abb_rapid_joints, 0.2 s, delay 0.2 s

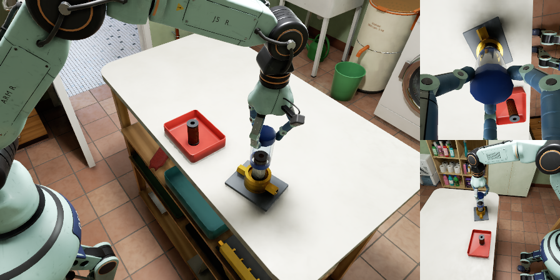R joints 21 30 75 3 69 -166, 528 -202 200, -1 0 -100, -81 59 1, 49, tips 0 -31 146, 29 17 146, -29 17 146. Torso joints 280. Camera 137 -587 720, 37 60 -71, 85 -53 -1
MoveAbsJ [21.0,29.7,74.9,2.5,68.8,-165.6], vmax, fine, tool0;
g_MoveTo 48.8;
Set_thumb [0.0,-30.6,145.7];
Set_index [28.6,17.3,146.2];
Set_middle [-28.6,17.0,146.2];
Set_torso [280.0];

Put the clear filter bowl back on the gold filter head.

MoveAbsJ [20.8,31.5,78.2,2.6,63.5,-165.6], vmax, fine, tool0;
g_MoveTo 34.2;
Set_thumb [0.0,-0.9,131.4];
Set_index [-7.7,-5.5,123.3];
Set_middle [8.4,-5.1,123.7];
